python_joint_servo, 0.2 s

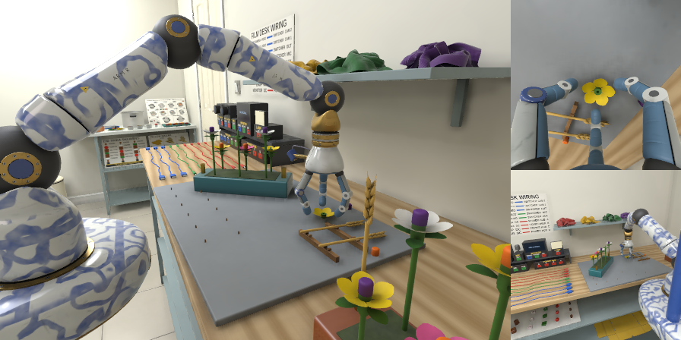R joints -19 51 -36 74 30 64 -13, 624 -13 40, -1 -1 -100, 99 -10 -1, 62, tips 0 -39 147, 34 19 147, -34 19 147. Torso joints 538. Base. Camera 222 -549 323, 38 88 -28, 92 -40 -3
arm.servo_j([-0.338, 0.894, -0.623, 1.296, 0.515, 1.120, -0.227])
arm.gripper.move(0.062)
arm.move_thumb(0.000, -0.039, 0.147)
arm.move_index(0.034, 0.019, 0.147)
arm.move_middle(-0.034, 0.019, 0.147)
torso.move(0.538)
base.move(0.000, 0.000, 0.000)

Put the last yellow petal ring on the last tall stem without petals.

arm.servo_j([-0.338, 0.895, -0.621, 1.302, 0.517, 1.113, -0.229])
arm.move_index(0.034, 0.020, 0.147)
arm.move_middle(-0.033, 0.020, 0.147)
